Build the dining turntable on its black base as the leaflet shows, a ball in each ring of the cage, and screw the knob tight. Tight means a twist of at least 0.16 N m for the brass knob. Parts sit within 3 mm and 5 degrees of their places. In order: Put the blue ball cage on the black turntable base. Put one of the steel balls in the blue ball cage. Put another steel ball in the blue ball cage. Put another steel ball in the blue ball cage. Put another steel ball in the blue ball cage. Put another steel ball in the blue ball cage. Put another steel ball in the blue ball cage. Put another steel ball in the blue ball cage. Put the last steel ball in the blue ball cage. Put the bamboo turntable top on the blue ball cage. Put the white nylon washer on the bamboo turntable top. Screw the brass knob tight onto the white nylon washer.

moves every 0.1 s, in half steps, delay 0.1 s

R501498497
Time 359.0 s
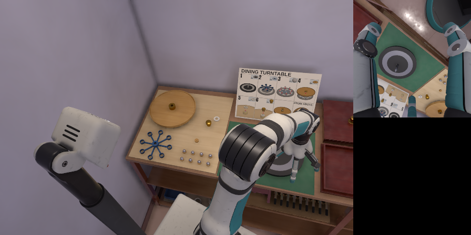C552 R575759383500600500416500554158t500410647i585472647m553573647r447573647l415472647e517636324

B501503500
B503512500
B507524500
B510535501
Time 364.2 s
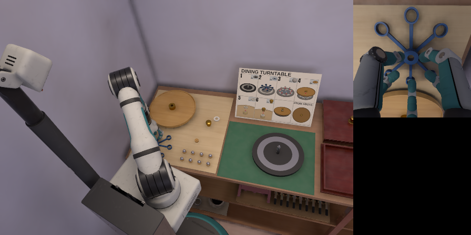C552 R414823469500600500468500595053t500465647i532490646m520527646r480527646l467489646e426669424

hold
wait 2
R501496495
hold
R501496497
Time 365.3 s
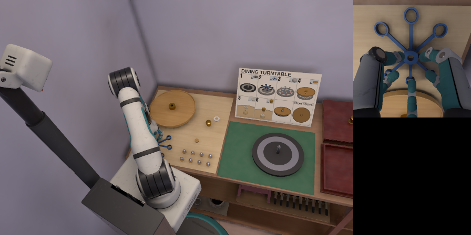C552 R414824469500600500467500595054t500465647i533490646m521528646r480528646l467489646e426670425

R501540490
R500534493
R500524496
R501512495
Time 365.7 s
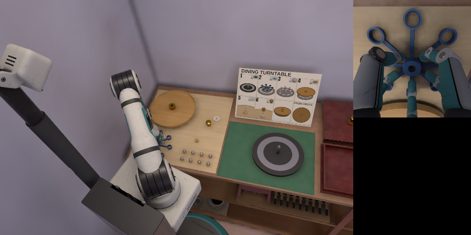C552 R414832468500600500468500595054t500465647i533490646m521528646r480528646l467489646e425676428

hold
hold
hold
hold
R499500498
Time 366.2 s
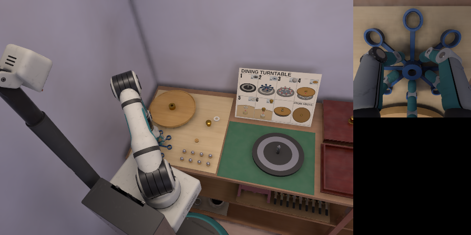C552 R414834467500600500468500595053t500465647i533490646m521528646r480528646l467489646e425677429

R499504498
R501498497
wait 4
Rr500501500
Rt500501500i499500500m499500500r501500500l501500500
Rt500505500i496501500m497497500r503497500l504501500
R501500497t500508500i493502500m495494500r505494500l507502500
Rt500510500i490503500m494492500r506491500l510503500
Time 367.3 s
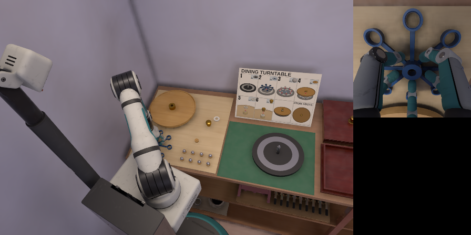C552 R414834467500600500468500595052t500466647i532490646m520527646r480527646l467489646e425677429

Rt500501500i498501500m499499500r501499500l502501500
Rt500504499i494502498m496495498r504495498l506502498
Rt500508496i490503495m494491495r506491495l510504495
Rt500510496i488504495m492489495r508489495l512504495
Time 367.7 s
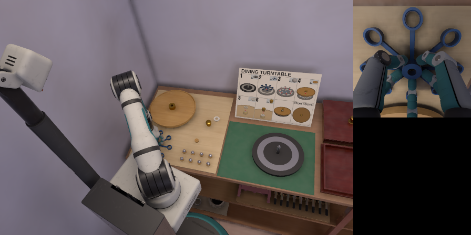C552 R414834467500600500468500595036t500474646i524492646m515521646r485522646l475492646e425678429

Rr506491496
Rt500506498
Rm495493496
R507482496
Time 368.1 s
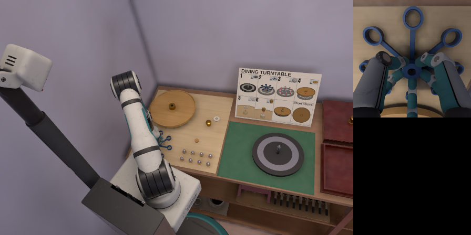C552 R414834467500600500468500595029t500478645i521494644m513518645r487519645l478492645e425678429

R516464495
R542456492
R568462485
R589468482
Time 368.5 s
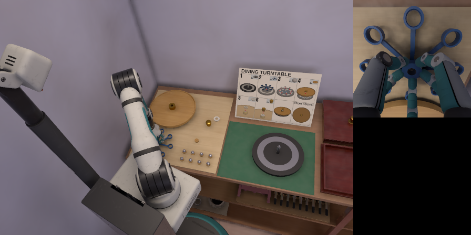C552 R418829466500600500468500595030t500477646i522494645m514518645r487519645l477492645e428672427

R601474477
R604476475
R606474474
R608476475
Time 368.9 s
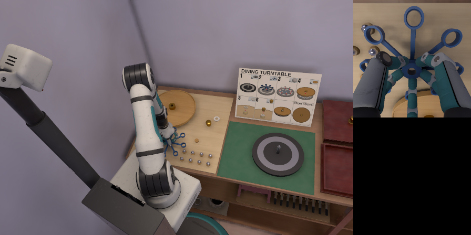C552 R442822462499600500468500595032t500476646i522494645m514519645r486521646l477491646e446664423

R611478478
R609478480
R605480477t500508496i490501495r505490494l509505495
R606480474
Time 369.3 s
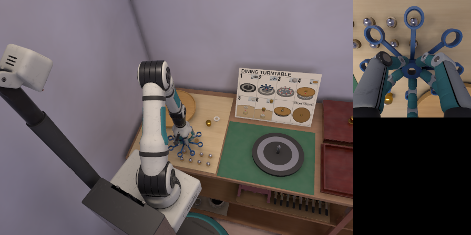C552 R463818458499600500468500595032t500476646i522494645m514519645r486521646l477491646e457661420

R608478475
R610480477
R608482478
R608484478
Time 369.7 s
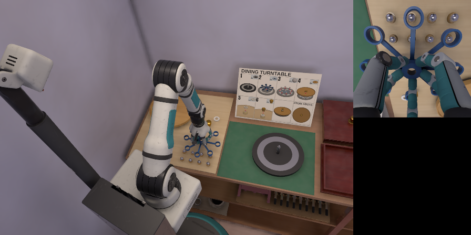C552 R486814453499600500468500595032t500476646i522493645m514519645r486521645l477492645e471658414

R609484480
R609486480
R608488478
R606488479
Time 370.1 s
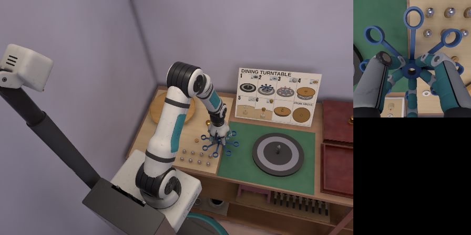C552 R510811449499600500468500595032t500476646i522493645m514519645r486521645l477492645e483659408

R605490477
R607490476i491501496r505489495l509506495
R608490475
R607490476
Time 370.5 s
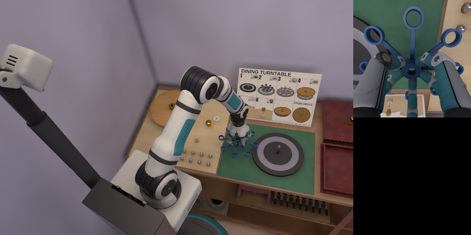C552 R536809444499600500468500595032t500476646i522493645m514519645r486521645l476492645e497663401

R605492477
R604490480
R604490480
R600492480
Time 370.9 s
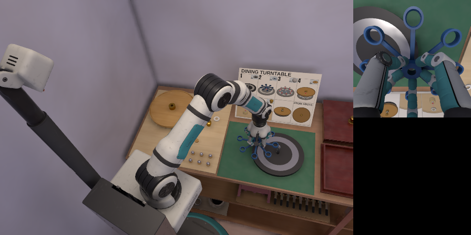C552 R560807439499600500468500595032t500476646i522493645m514519645r486521645l476492645e507670397

R594498479m494494496r504489495
R574508484
R549518489
R526514496
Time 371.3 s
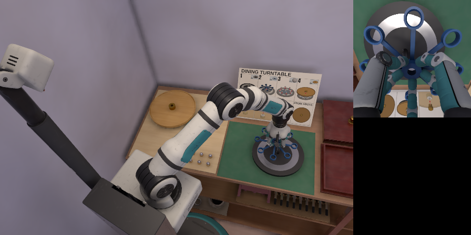C552 R577808436499600500468500595032t500476646i522493645m514519645r486521645l476492645e513677395

hold
hold
hold
hold
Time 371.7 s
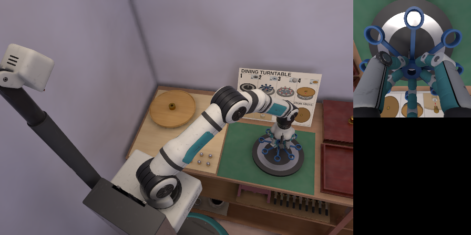C552 R581810435499600500468500595032t500476646i522493645m514519645r486521645l476492645e515680395

hold
R497498499
R496498500
hold
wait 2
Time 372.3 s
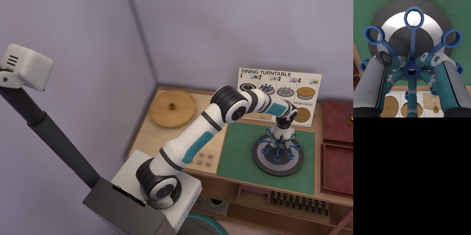C552 R580810436500600500468500595032t500476646i522493645m514519645r486521645l476492645e515680395

R501508497
R502518496
R502522496m495494497r504489496l509507496
R501522497
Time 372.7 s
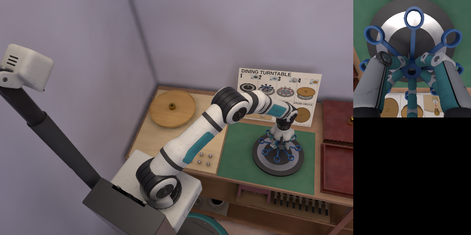C552 R581813435499600500468500595032t500476646i522493645m514519645r486521645l476492645e516681395

R500520500
R498520501
R497530499
R498540497r505488494
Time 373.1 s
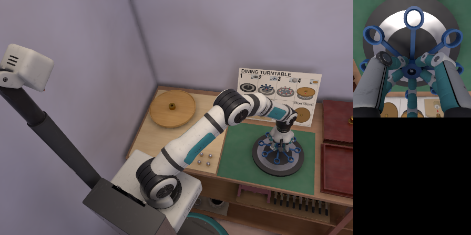C552 R581818435500600500468500595033t500476646i522493645m514519645r486521646l476492646e517685396

R499548498
R500544500
R500536500
R500526500
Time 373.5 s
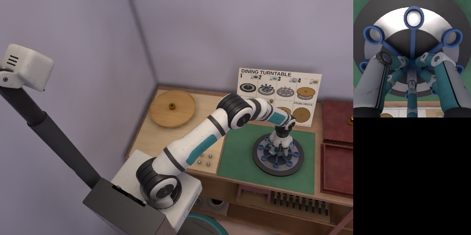C552 R581828435499600500468500595033t500476646i522493645m514519645r486521646l476492646e519692398

R500516500
R500508500
R498502501i492502497r504491496l508504496
Rt500505498i492503497m495494497r505494497l507500497
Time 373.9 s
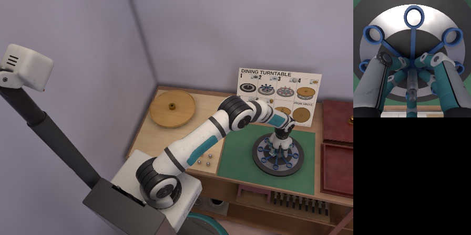C552 R581831435500600500468500595027t500479644i521493644m512517644r486516644l479496644e520696398

Rr506496497
Ri491503496
Rt500504498i493502497m497495497r505497498l505501498
Rt500502499i497501499m499498499r502499499l502500499
R498500497t500500499i499500500m500500499r500499500l501500500
Ri499500500m499500500r500500499l500500499
Rt500500499i499500499m499500499r500500499l500500499
Ri500500499m499500499r500500499l500500499
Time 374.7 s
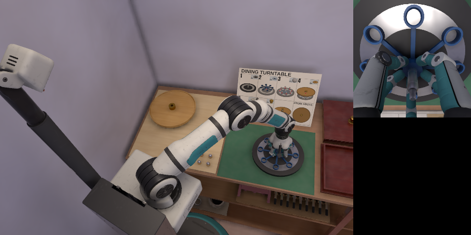C552 R581831435500600500468500595032t500476645i524493646m514520645r484517645l477494645e520696398

R496498498t500498500i501499499m501501499r500502500l499499500
R496484498t500494500i505498499m503504500r498506500l495498500
R496464498t500493501i506497500m504505501r497508501l493497501
R498434497i505498501r497508501l493496501
R492418495t500497501m502503501r499505501
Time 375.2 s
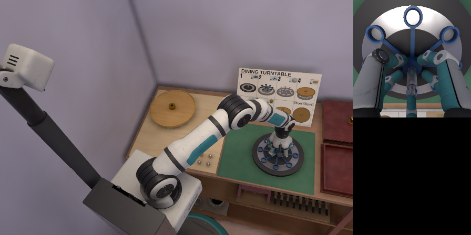C552 R581828435500600500468500595042t500470645i528491645m517523645r482522645l473492645e519693398

R473424497r500502501l498499501
R448442503i501500501m501501501
R422466507r500500501l500500501
R403486509
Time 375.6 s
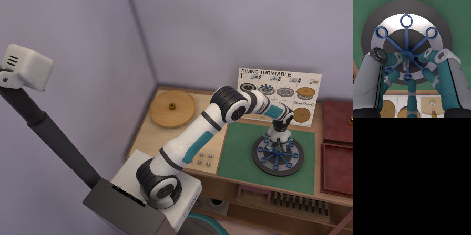C552 R573812435500600500468500595049t500467646i531490646m519526646r481527646l468490646e511675396

R396500509
R395506507
R394508505
R394506505
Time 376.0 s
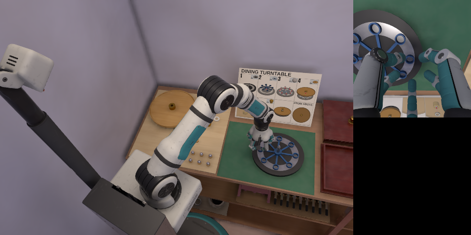C552 R554812437500600500468500595050t500467646i531490647m519526647r481527647l468490647e505668399

R396508506
R399512506
R401514505
R400514504
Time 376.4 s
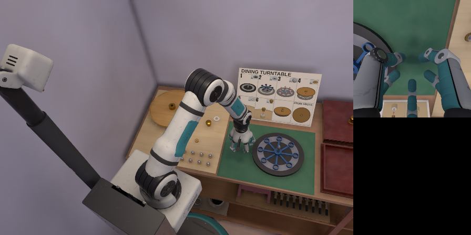C552 R531814439500600500468500595050t500467646i531490647m519526647r481527647l469490647e495663403

R399516502
R399518502
R401522501
R406526498
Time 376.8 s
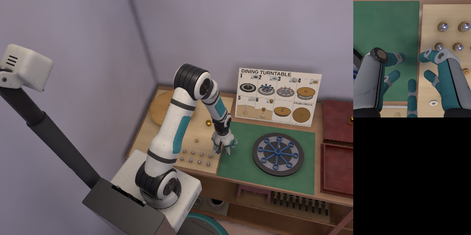C552 R509818440500600500468500595050t500467646i531490647m519526647r481527647l469490647e486661409

R428530496
R454528497
R477518497
hold
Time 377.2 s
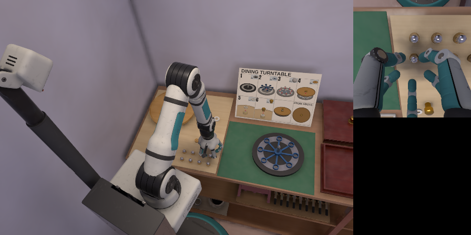C552 R493824440500600500468500595050t500467646i531490647m519526647r481527647l469490647e480664415

hold
hold
hold
hold
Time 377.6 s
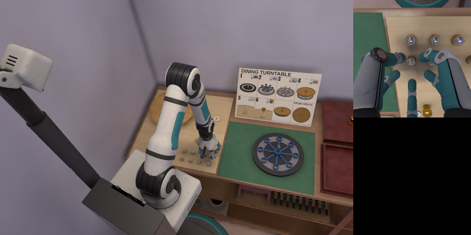C552 R492825440500600500468500595050t500467646i531490647m519526647r481527647l469490647e479665416

R503498498
hold
hold
hold
R501514497t500503500i496501500m498497500r502497500l504501500
